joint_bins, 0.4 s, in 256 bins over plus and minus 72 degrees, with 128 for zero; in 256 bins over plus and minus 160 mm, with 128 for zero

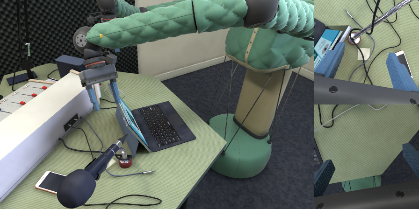R joints 70 42 -52 99 77 -115 50, 809 -258 261, 0 0 -100, 0 -100 0, 110. L joints 110 14 -125 62 98 -94 -38, 996 182 259, 0 52 -86, 98 18 11, 68. Torso joints 580. Camera 1155 791 725, -39 -69 -61, -87 50 0

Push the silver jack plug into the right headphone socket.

128 128 128 128 128 128 128 255 113 118 127 97 130 128 112 106 128
